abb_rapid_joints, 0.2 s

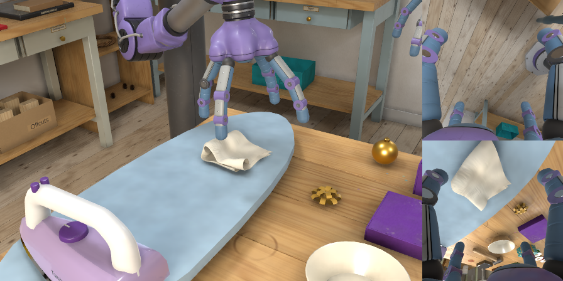R joints 33 10 92 71 -150 44, 665 -337 165, 19 -3 -98, 94 31 17, 195, tips 0 -109 179, 110 0 179, 0 109 179, -109 0 179. L joints 54 0 61 116 153 -154, 736 258 194, 0 0 -100, 0 -100 0, 195, tips 0 110 179, 110 0 179, 0 -110 179, -110 0 179. Camera 1244 -911 551, -68 55 -48, 65 76 -4
T_ROB_R: MoveAbsJ [33.1,10.3,91.6,70.5,-150.0,43.6], vmax, fine, tool0;
T_ROB_R: g_MoveTo 195.4;
T_ROB_R: Set_thumb [0.0,-109.1,178.7];
T_ROB_R: Set_index [109.8,0.0,178.7];
T_ROB_R: Set_middle [-0.1,108.7,178.9];
T_ROB_R: Set_ring [-109.2,0.0,179.0];
T_ROB_L: MoveAbsJ [54.0,0.0,60.7,115.7,153.0,-154.3], vmax, fine, tool0;
T_ROB_L: g_MoveTo 195.4;
T_ROB_L: Set_thumb [0.0,109.8,178.8];
T_ROB_L: Set_index [109.9,0.0,178.8];
T_ROB_L: Set_middle [0.0,-109.9,178.8];
T_ROB_L: Set_ring [-109.9,0.0,178.8];

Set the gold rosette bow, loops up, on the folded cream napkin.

T_ROB_R: MoveAbsJ [33.9,10.1,90.3,68.5,-147.8,36.0], vmax, fine, tool0;
T_ROB_R: g_MoveTo 175.1;
T_ROB_R: Set_thumb [0.0,-97.3,178.6];
T_ROB_R: Set_index [98.2,0.0,179.2];
T_ROB_R: Set_middle [-0.1,96.7,178.9];
T_ROB_R: Set_ring [-97.4,0.0,178.8];
